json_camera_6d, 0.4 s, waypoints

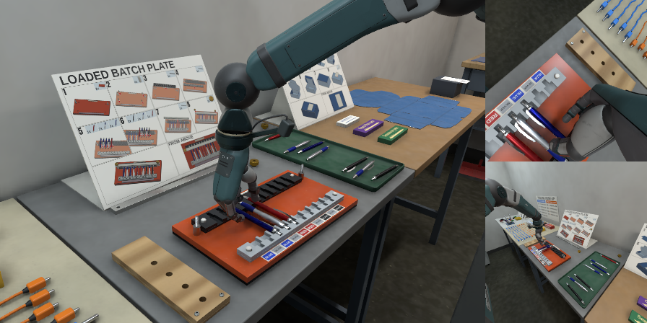R 10 84 747, 35 56 75, -57 76 -29, 17, tips 15 27 125, 15 75 126, 6 43 74. Base. Camera 460, 5 -90 -42
{"arm": {"position": [0.010, 0.084, 0.747], "rotation": [0.739, 0.327, -0.589, -0.573, 0.765, -0.294], "gripper": 0.017, "thumb": [0.015, 0.027, 0.125], "index": [0.015, 0.075, 0.126], "middle": [0.006, 0.043, 0.074]}, "base": [0.000, 0.000, 0.000]}

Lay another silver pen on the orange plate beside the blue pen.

{"arm": {"position": [0.031, 0.019, 0.844], "rotation": [0.413, 0.510, -0.755, -0.840, 0.533, -0.100], "gripper": 0.015, "thumb": [0.015, 0.026, 0.125], "index": [0.015, 0.069, 0.126], "middle": [0.006, 0.043, 0.074]}, "base": [0.000, 0.000, -0.001]}
